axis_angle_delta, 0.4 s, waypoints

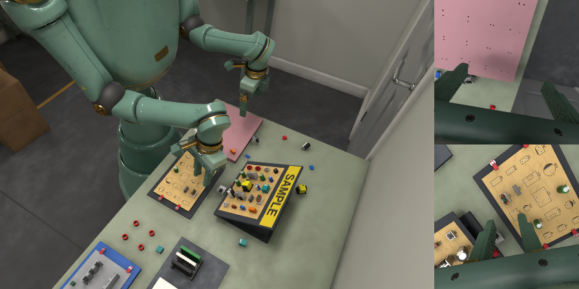R 398 -192 878, -4 -20 -98, -94 35 -4, 33. L 389 135 897, 0 0 -100, 0 100 0, 110. Base. Camera 650 -555 1585, -30 54 -79, 86 51 1

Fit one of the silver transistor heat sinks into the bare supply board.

right position: 1.8 1.1 -0.6; rotation: 0.12 -0.12 -0.98 27.1; gripper: 3.5
left position: 0.0 0.0 0.0
